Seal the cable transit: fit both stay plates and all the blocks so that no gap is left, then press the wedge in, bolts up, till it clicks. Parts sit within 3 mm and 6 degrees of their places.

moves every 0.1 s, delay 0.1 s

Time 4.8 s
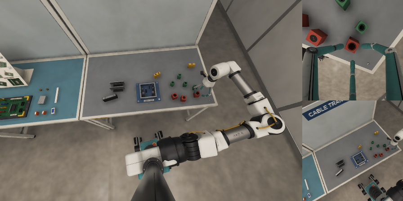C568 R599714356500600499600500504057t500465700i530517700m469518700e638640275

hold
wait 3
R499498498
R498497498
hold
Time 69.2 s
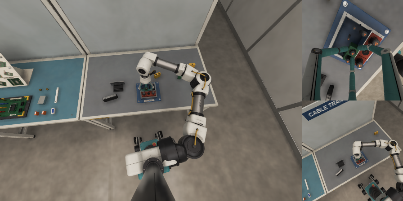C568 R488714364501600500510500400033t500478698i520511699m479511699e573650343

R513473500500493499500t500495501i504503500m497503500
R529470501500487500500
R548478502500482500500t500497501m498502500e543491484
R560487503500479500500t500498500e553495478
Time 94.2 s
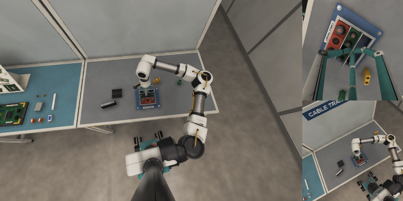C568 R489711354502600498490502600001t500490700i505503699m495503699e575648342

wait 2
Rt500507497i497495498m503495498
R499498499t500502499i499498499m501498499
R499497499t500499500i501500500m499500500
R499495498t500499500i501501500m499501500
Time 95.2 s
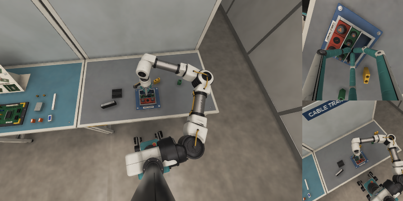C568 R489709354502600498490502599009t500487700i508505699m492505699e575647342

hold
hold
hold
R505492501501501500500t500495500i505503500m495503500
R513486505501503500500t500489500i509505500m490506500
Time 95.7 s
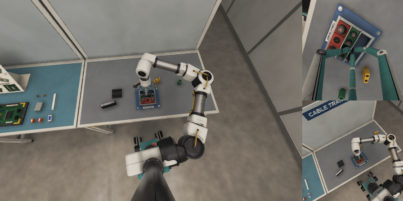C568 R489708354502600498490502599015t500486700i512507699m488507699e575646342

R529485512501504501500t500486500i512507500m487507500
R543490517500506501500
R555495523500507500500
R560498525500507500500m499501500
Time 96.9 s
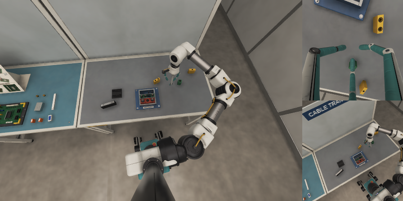C568 R543705379500600499513501599043t500472700i524514700m476514699e610647322

R555513522501507500500
R547521519501506500500e515505485
R534524514501505499500
R522522509
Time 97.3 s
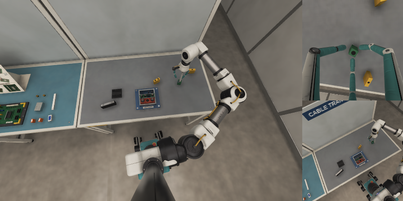C568 R560711386500600500521501598043t500472700i524514700m476514699e615649317

R510515504
R504507501
hold
hold
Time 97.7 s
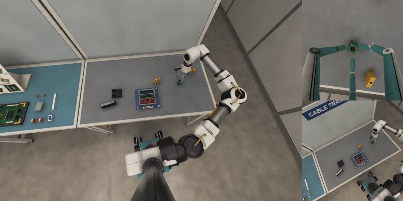C568 R563715388500600500522500598043t500472700i524514700m476514699e616650316

hold
hold
hold
R498498499
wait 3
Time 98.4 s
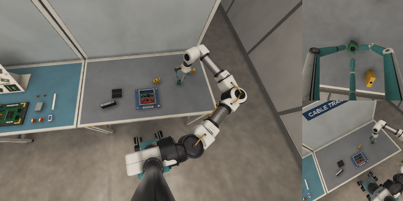C568 R563715388500600500522500598043t500472700i524514700m476514699e616650316

hold
R498505499500498500500
R498511499500496501500
R499515499
R499515498
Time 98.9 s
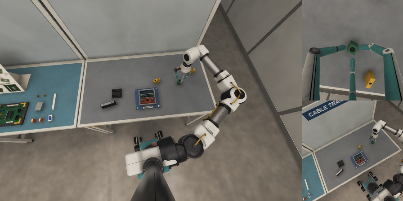C568 R563718388500600500519500598043t500472700i524514700m476514699e616651316

R499512498
R499508498
R499504499
hold
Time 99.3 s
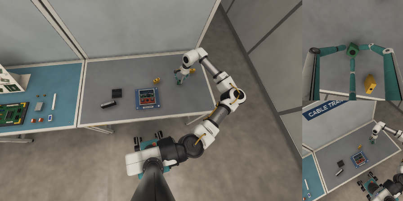C568 R562722388499600500518500598043t500472700i524514700m476514699e616653316

hold
hold
Rt500503500i497499500m502499500
Rt500509500i493496500m507496500
Rt500508500i494497500m506497500
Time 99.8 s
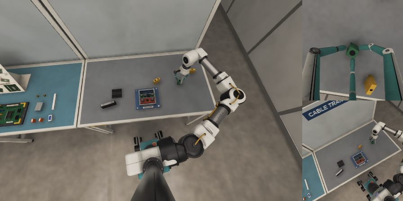C568 R562722388499600500518500598037t500476700i521513700m478513699e616653316

Rt500505498i494496498m506496498
Rt500504498i493496497m508496497
hold
hold
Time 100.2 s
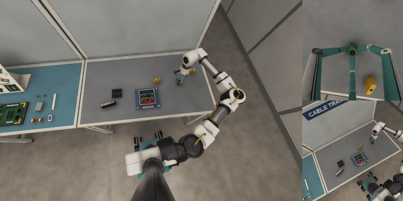C568 R562722388499600500518500598030t500480698i519510699m480510699e616653316

R500497498
R500495498
R500491499i493498498
R499485499
R499475499
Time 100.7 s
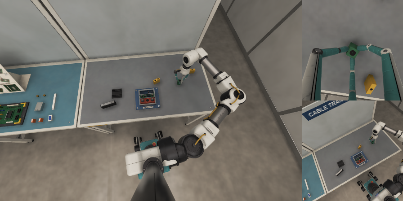C568 R563721388499600500518500598029t500480698i519510699m480510699e616652316

R498465498
R495454496500498499500
R489448493500497499500
R474452485500495499500
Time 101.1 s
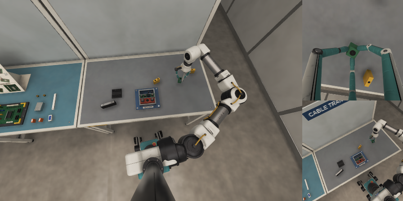C568 R562709387500600500517500598029t500481698i519510699m480510699e615648317

R459462477500494500500i492499498
R448476471500493500500e487490512
R442487468500493500500
R440494467500493500500m508498498
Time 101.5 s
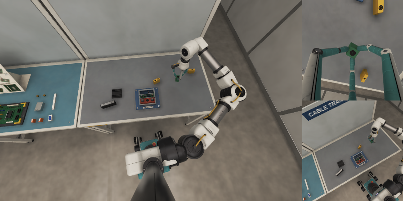C568 R549698380500600501511499599029t500481698i519511699m480510699e611645321

R439498465499493500500i493498498
R439499466499493500500
R439499466499493500500i492497498m509498498
R439499466500493501500e470496521
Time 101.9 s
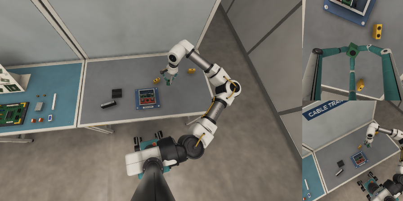C568 R529697369500600500502500600029t500481698i519511699m480510699e602644328

R440499466500493501500
R442498466500494501500i492498498
R445499468500494500500
R451501472500495500500
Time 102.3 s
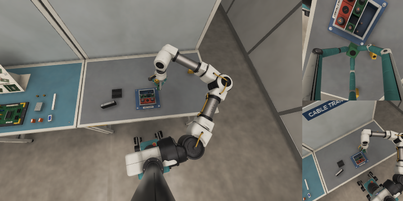C568 R509697358500600500495500600029t500481698i519510699m480511699e591642335

R458504476500495500500
R468506482t500502500
R477506487
R487505492499500501500
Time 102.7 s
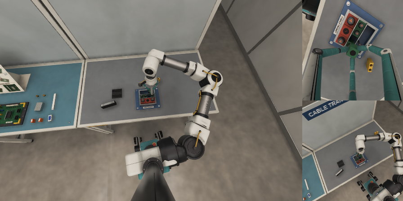C568 R496698351500600500490500599029t500481699i519510699m480511699e582642340

hold
hold
hold
hold
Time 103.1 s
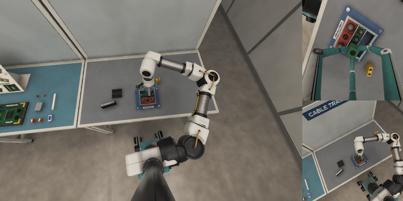C568 R494700350500600500490500599029t500481699i519510699m480511699e581643340

hold
R496504498501500495500i491498498
R494510497502500491500
R492514497502500489500m509498498e474493508
R493514497501500490500e480489505
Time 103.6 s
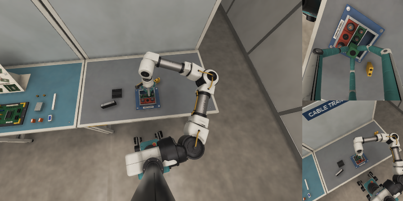C568 R493702349505600501490500599029t500481699i519511699m480511699e575642342

R496511498e489489502
R498509498t500501499e496492500
R499508498
R500505499
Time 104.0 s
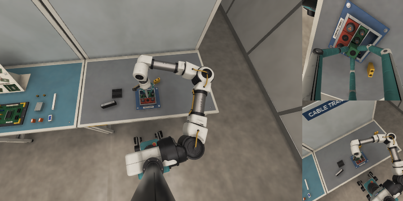C568 R493706349512599501490500599029t500481698i519511699m480511699e572639343

R499503499
hold
R497500499
R496500499t500501500
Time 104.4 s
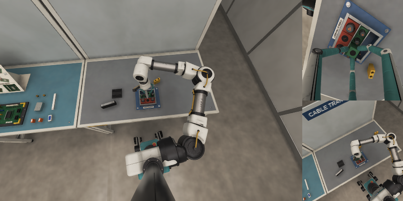C568 R493707349512599501490500599029t500481698i519510699m480511699e572639343

hold
R499500498500500501500
R501500498500500503500
R502501499500500504500
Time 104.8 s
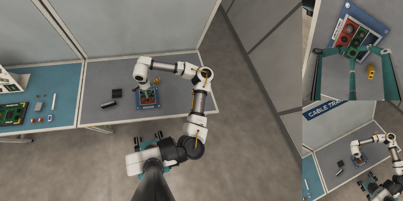C568 R492708349512599501490500599029t500481698i519510699m480511699e572639343

R504501499500500506500t500502500
R504502499500500507500i491498498m510498498
R505503499499500508500
R506504499499500508500m510497497
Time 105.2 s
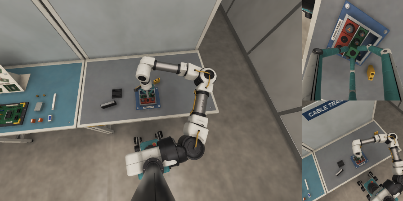C568 R493708349505600501490500599029t500481699i519510699m480511699e579641341

R504507500i490498497
R502509499
R500510499
R499510499i491498498m510498498
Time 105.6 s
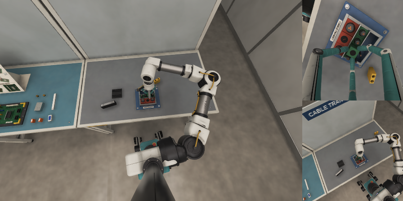C568 R494711349499600500490500599029t500481699i519510699m481511699e582644339

R499509499500500500500
R499507499
Ri490498497m510497497
hold
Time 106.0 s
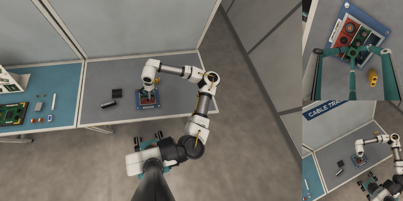C568 R494714349499600500490500599029t500481699i519511699m481511699e583646340

hold
Rm510498498
hold
hold
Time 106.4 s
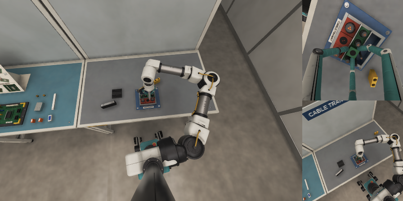C568 R494715349499600500490500599029t500481699i519510699m480511699e583646340

Rt500501500i495499499m505499499
R500498499t500499500i500500501m500500499
R500497499i501501500m499500500
R500495499t500498500i501501500m499501500
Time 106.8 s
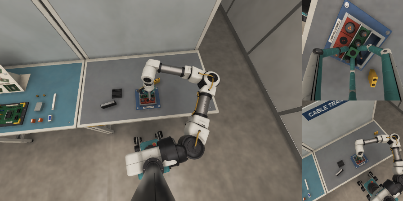C568 R494715349499600500490500599031t500480699i520511700m479511699e583646339

R499488498t500497500i501501499m498501500
R499481499500502500500t500497500i502501500m498502500
R500476502500512500500t500493500i505503500m496503500
R503476506500523500500
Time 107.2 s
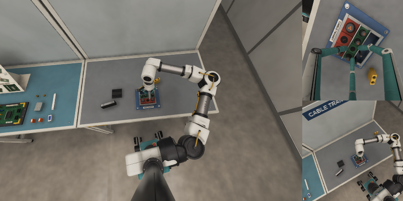C568 R494710350499600500493500600038t500476699i522513699m477513699e583644339

R506481512500534500500
R508486517500539500500t500498500e506490496
R509491520500542499500
R509495522500542499500
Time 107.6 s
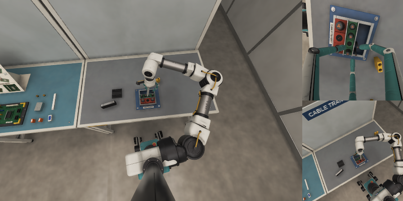C568 R497705355499600500535500594045t500471699i525514699m475515699e584641339

R509498522500542499500
R510499523500542500500
R510499523500543500500
R510498522500543500500
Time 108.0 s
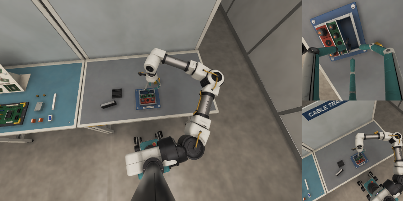C568 R500705363499600500575501566046t500471699i525514699m475515699e585640338

R510499522500543500500
R510499522500542500500
R511499523500542499500e504498498
R510499523500542499500e501496499
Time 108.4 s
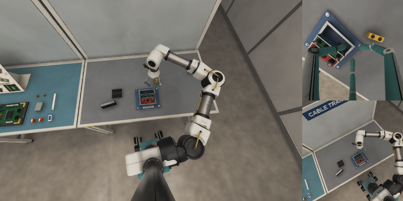C568 R504705371499600499598501522046t500471699i525514699m475515699e586640338

R510500523501542499500
R509501522501543500500
R510504521501543500500
R510506521500543500500
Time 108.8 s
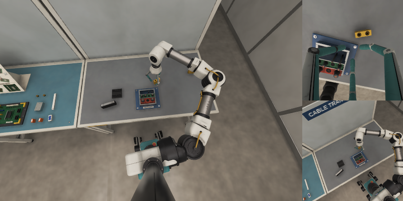C568 R507705379499600500596501472046t500471699i525514699m475515699e586640338

R509510520500542499500
R508512519500542499500
R507514516501539499500
R506514513501536500500
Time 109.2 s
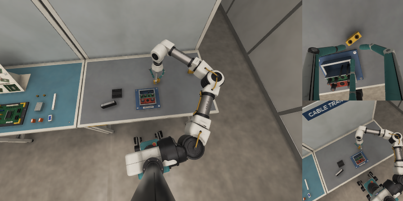C568 R511709386500600500572500430046t500471699i525514699m475515699e585641338

R505514510501527500500
R504514508501517500500
R502510506500509500500
hold
